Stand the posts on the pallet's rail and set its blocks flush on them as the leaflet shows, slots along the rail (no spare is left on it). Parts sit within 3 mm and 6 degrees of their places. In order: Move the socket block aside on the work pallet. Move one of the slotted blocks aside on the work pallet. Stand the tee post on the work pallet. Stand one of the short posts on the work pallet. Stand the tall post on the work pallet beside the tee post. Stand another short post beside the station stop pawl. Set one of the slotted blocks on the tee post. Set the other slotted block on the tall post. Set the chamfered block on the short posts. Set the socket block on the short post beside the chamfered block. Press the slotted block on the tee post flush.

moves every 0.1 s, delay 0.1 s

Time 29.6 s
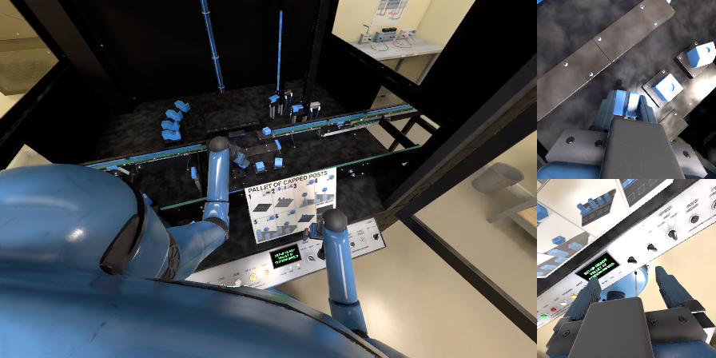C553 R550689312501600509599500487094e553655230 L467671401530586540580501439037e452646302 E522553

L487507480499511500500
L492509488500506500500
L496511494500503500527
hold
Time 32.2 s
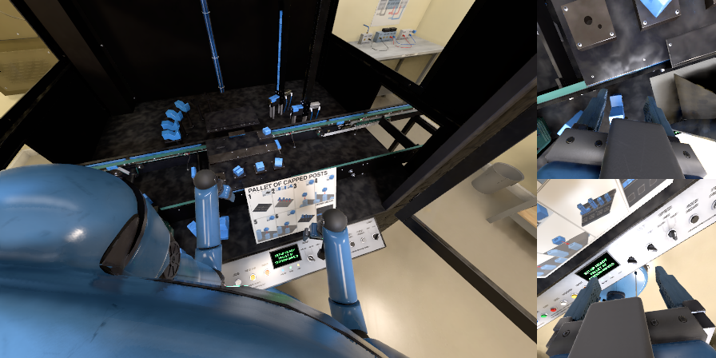C553 R550689312501600509599500487094e553655230 L449680353505596527599500485064e453655264 E522553

L491519463493484501500
L491520463493485500500
L493519471495489500500
L495518481497493500500
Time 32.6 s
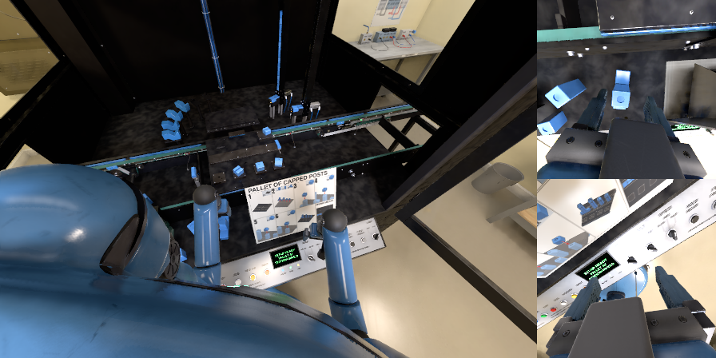C553 R550689312501600509599500487094e553655230 L446688339499598519600500505064e454655254 E522553

L498511491498496500500
hold
hold
L500500500
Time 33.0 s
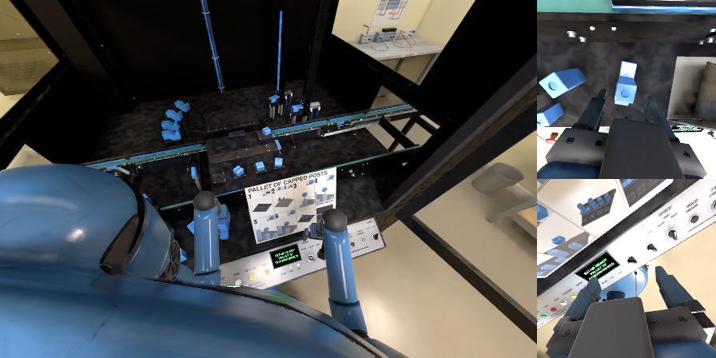C553 R550689312501600509599500487094e553655230 L445691336498599517599500510064e455654249 E522553

L500502500
L500511502
L500521503500501500500
L499527504
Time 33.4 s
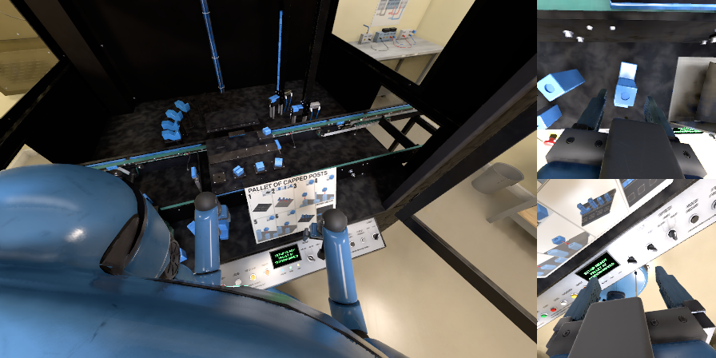C553 R550689312501600509599500487094e553655230 L445695337498599517600500510064e455654249 E522553

L499528504
L499524504
L500517502
L500509501
